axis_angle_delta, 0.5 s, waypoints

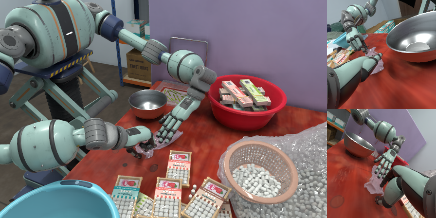R 530 -212 20, 14 24 -96, 45 85 28, 17, tips 16 25 123, 16 70 125, 6 44 74, -10 40 66. L 585 -34 -3, -2 8 -100, 40 91 6, 29, tips 55 -104 75, 26 -144 97, 4 -153 102, -18 -145 97. Camera 816 -736 575, -32 77 -55, 92 39 0

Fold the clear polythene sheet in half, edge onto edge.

right position: -0.2 -0.5 0.5; rotation: 0.17 0.98 0.11 0.1; gripper: 2.0; thumb: -0.1 -0.4 0.2; index: 0.0 0.0 0.0; middle: 0.0 0.0 0.0; ring: 0.0 0.0 -0.1
left position: 0.0 0.1 -0.4; rotation: 0.98 -0.15 0.10 1.3; gripper: 2.6; thumb: 0.1 0.1 0.0; index: 0.0 0.0 0.0; middle: -0.1 0.6 0.7; ring: 0.0 0.1 0.1
